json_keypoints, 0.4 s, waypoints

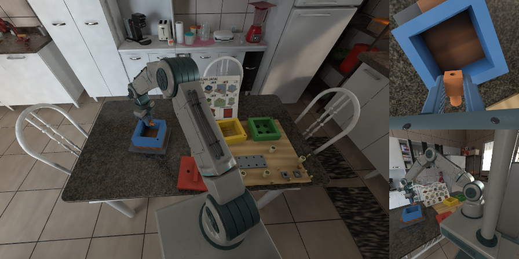R 636 174 188, 0 0 -100, 72 -70 0, 23. Base. Camera -4 126 838, 60 -21 -77, -32 -95 0
{"arm": {"points": [636.3, 174.5, 307.5, 620.7, 189.4, 187.5, 651.4, 159.4, 187.5]}, "base": [0.0, 0.0, 0.000]}

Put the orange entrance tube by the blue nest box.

{"arm": {"points": [693.4, 285.9, 279.4, 685.6, 291.1, 159.3, 702.4, 280.3, 159.5]}}
